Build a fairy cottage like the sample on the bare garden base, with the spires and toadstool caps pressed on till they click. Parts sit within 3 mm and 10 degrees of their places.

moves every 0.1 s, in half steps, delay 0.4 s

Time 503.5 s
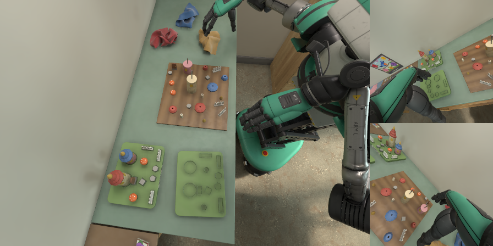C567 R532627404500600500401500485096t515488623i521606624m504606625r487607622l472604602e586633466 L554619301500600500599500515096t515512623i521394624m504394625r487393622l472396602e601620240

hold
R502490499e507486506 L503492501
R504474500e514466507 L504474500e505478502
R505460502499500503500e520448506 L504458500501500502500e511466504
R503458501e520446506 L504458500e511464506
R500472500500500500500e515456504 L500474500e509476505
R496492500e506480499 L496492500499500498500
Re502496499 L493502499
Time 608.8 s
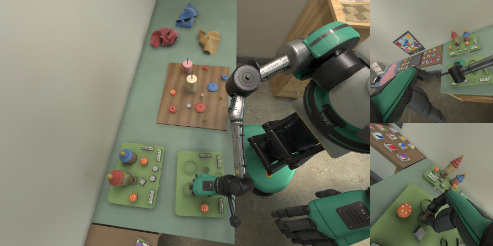C567 R509687250492600500400492505002t515537624i524553625m507554625r490542556l478541551e544620333 L562611241500600500592500540096t515512623i521394624m504394625r487393622l472396602e625613195

Rt500498500i500503500m500503500
Rt500497500i500504500m500504500r500500501l500500501
Rt500499500i500505500m500504500r500500503l500499503
Rr500499503l501497504
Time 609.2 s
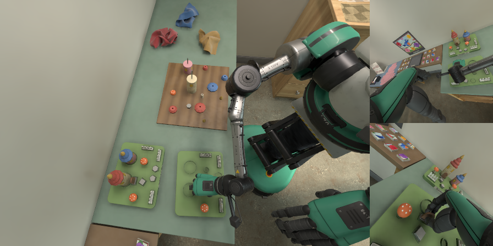C567 R509687250492600500400492505006t515535624i524555626m507556625r490542556l478541551e544620333 L562611241500600500592500540096t515512623i521394624m504394625r487393622l472396602e625613195

Rr500498507l501498505
R500494500l500500503
R500482500r500500504l500500502
R499464503r500500502l500500502
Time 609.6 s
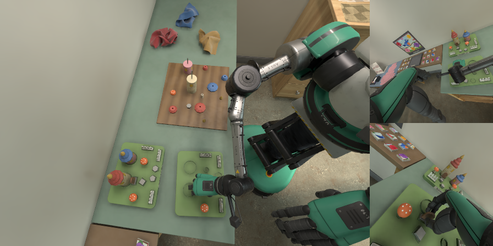C567 R509687250492600500400492505013t515533624i524560626m507560625r490542558l478541553e544620333 L562611241500600500592500540096t515512623i521394624m504394625r487393622l472396602e625613195

R501444506r500500502
R499432522t500494500i499505500m499506500l501500502e490460526
R497430547501500497500t500488500i499511500m499511500
R495436574t500484500i500515500m500516500
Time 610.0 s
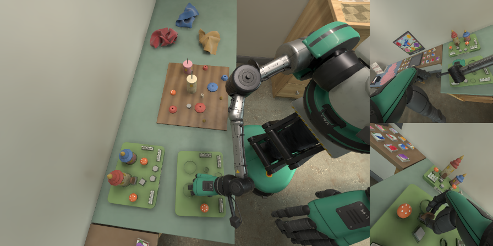C567 R509684250492600500400492505014t515533624i524562626m507561625r490541564l478539557e543618333 L562611241500600500592500540096t515512623i521394624m504394625r487393622l472396602e625613195

R495446594t500483500i500517500m500517500
R493454604t500484500i500515500m500515500e482470604
R493462608501500497500t500490500e491472609
R495470609e499480607
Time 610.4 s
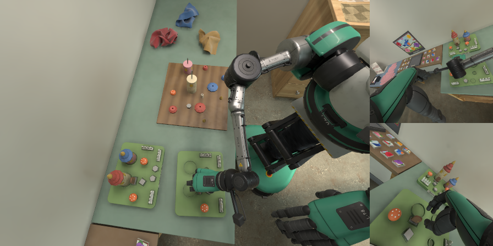C567 R508671257493600500400493505030t515525624i523569626m506569625r490540566l479539559e540610344 L562611241500600500592500540096t515512623i521394624m504394625r487393622l472396602e625613195

R496472611500502496500
R497478613
R494480612
R492482612501500497500e532500608
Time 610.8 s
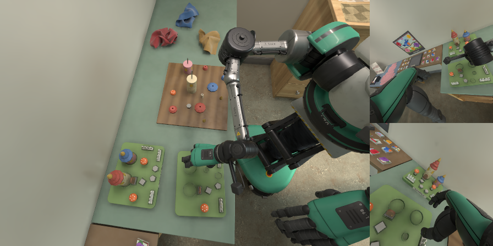C567 R507662278494600500400494504065t515507624i524586626m506586625r490540566l479539559e537605366 L562611241500600500592500540096t515512623i521394624m504394625r487393622l472396602e625613195

R494486612e540500602
R497488613503502497500
R495490613
R495492613501500497500
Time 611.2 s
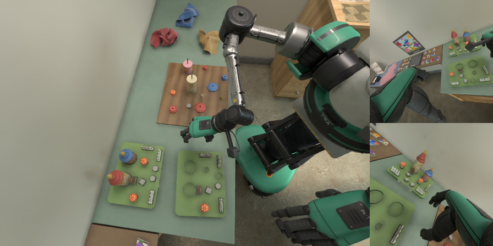C567 R506657301495600499400495505066t515506624i524587626m506587625r490540566l479539559e542605389 L562611241500600500592500540096t515512623i521394624m504394625r487393622l472396602e625613195

R495494613501500497500
R495498613
R494502612501502497500
R494504612
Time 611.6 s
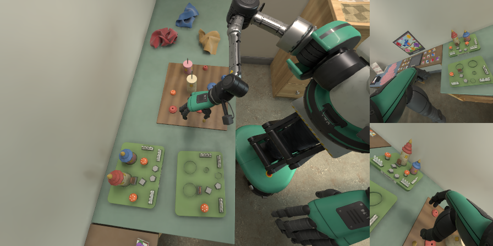C567 R505655325497600500400497506066t515506624i524587626m506587625r490540566l479539559e553608410 L562611241500600500592500540096t515512623i521394624m504394625r487393622l472396602e625613195

R494508612499500498500
R496516611501500497500e585530546
R494524607501502497500e581530535
R494532592e570526524
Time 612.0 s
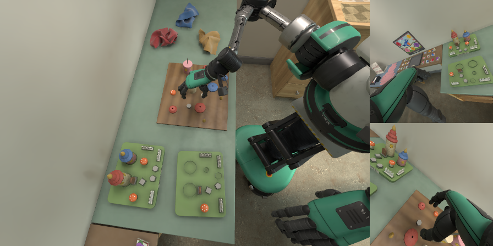C567 R504654349498600500400498506066t515506624i524587626m506587625r490540566l479539559e570614426 L562611241500600500592500540096t515512623i521394624m504394625r487393622l472396602e625612195

R494540572e555520515
R498540546
R500532524
R501520508
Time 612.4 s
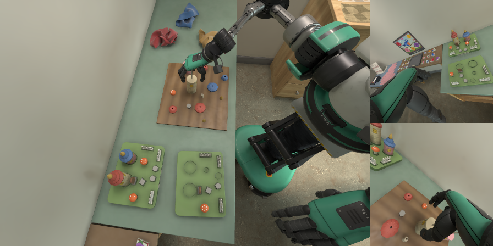C567 R503658371500600500400500507066t515506624i524587626m506587625r490540566l479539559e587620434 L562611241500600500592500540096t515512623i521394624m504394625r487393622l472396602e624613195

R501508502
R500502500499500498500
hold
R500498500500500500500
